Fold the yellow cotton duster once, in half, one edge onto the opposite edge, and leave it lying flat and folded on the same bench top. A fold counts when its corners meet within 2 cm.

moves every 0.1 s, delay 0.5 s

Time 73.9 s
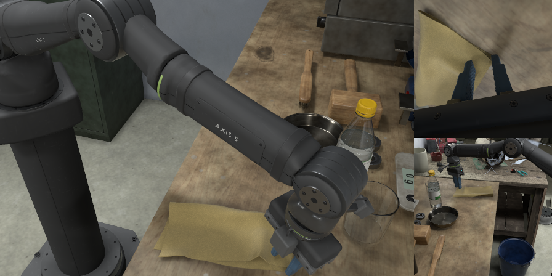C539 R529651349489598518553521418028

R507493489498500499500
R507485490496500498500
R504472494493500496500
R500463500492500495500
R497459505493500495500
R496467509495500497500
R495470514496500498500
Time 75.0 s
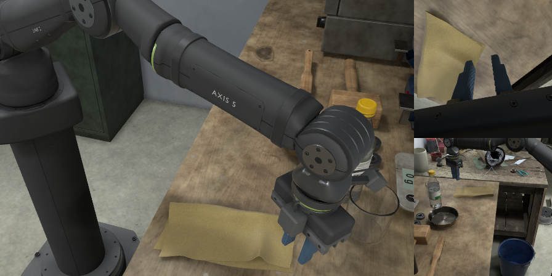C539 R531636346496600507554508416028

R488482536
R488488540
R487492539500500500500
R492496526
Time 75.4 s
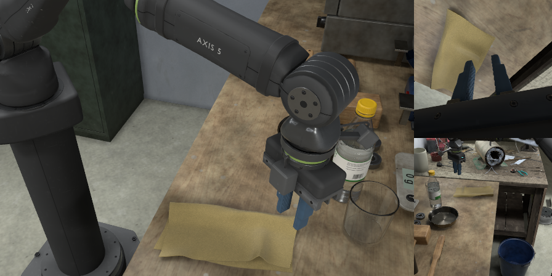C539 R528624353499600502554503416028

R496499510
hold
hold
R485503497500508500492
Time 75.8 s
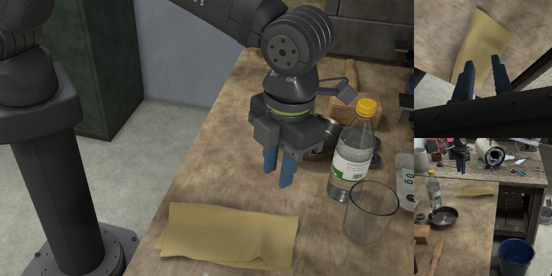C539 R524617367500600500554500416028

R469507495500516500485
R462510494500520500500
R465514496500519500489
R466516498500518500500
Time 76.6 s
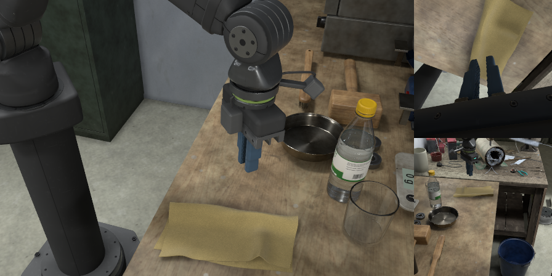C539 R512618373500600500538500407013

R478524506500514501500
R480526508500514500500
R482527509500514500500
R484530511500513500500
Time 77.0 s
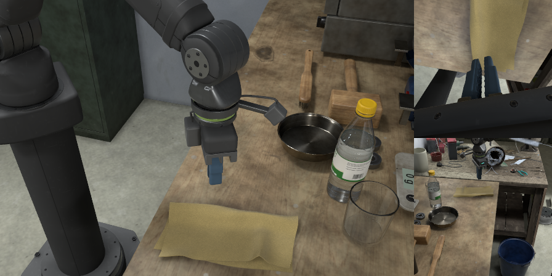C539 R498626372500600500513500401007

R487531512500511500500
R493523512500507500500
R498514511
R501509510
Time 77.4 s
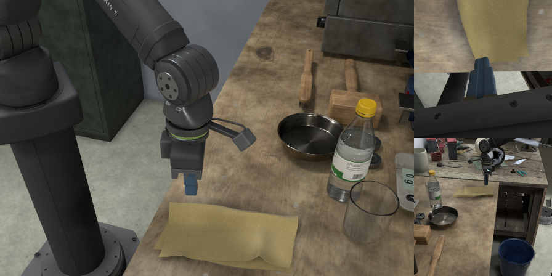C539 R488638375500600500488500401000

R501509510
R502509508
R501506504
R501503502
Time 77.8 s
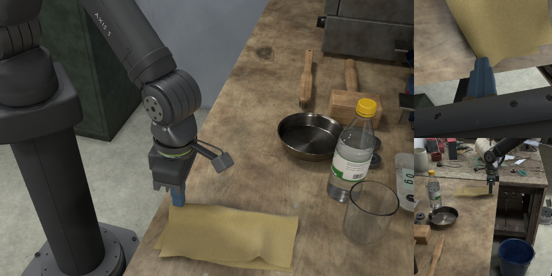C539 R483649380500600500475500403000

hold
R500500500
hold
R500499500
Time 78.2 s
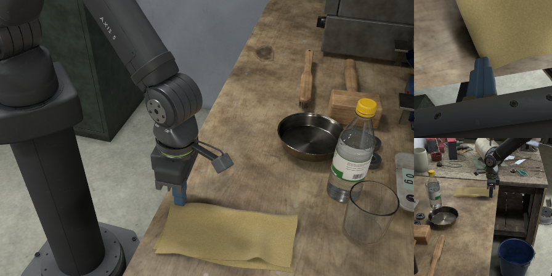C539 R484652384500600500475500403000

R501491500
R502481501500500500510
R504474501500500500506
R506473502500500500509
R510473502
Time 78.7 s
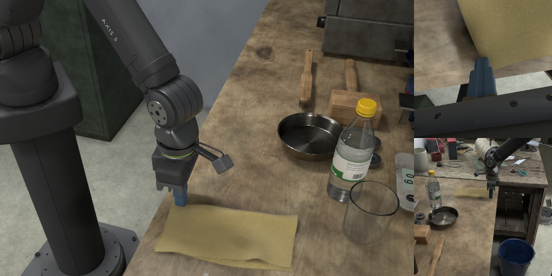C539 R484652384500600500475500403000

R514472503500500500514
R519470504
R522469505500500500512
R526468505
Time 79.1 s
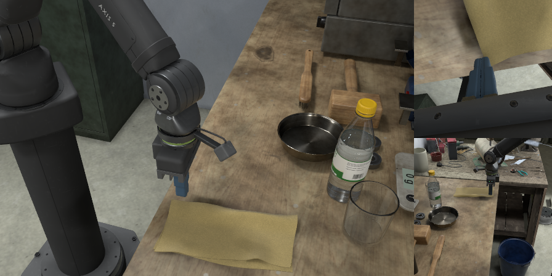C539 R485644384500600500475500403008

R526469505
R518479504
hold
hold
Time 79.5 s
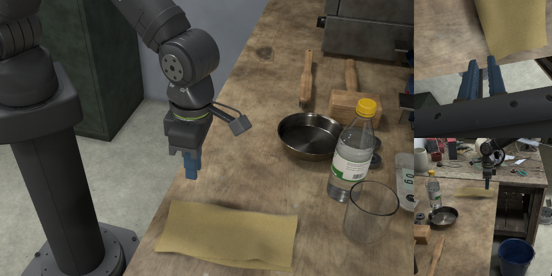C539 R492632386500600500475500403026

hold
hold
hold
hold
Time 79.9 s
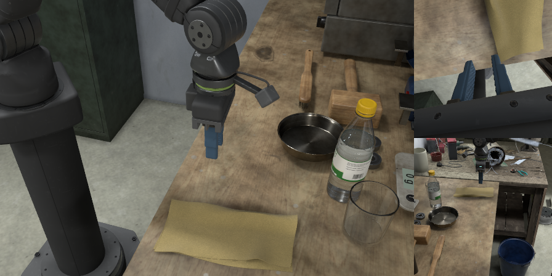C539 R500622388500600500475500403028

hold
hold
hold
hold
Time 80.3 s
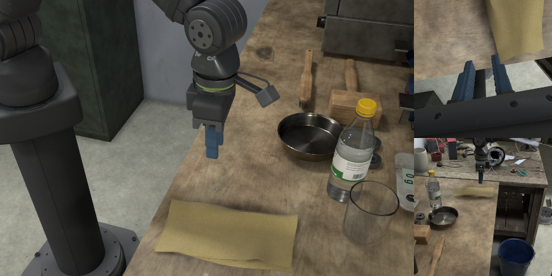C539 R500622387500600500475500403028

hold
hold
hold
hold
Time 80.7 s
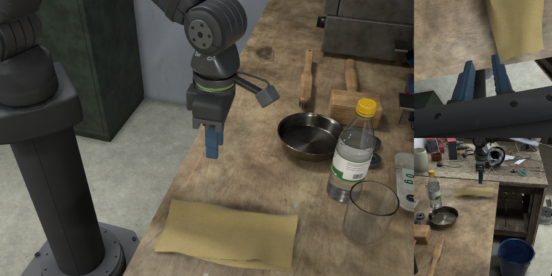C539 R500622387500600500475500403028

done
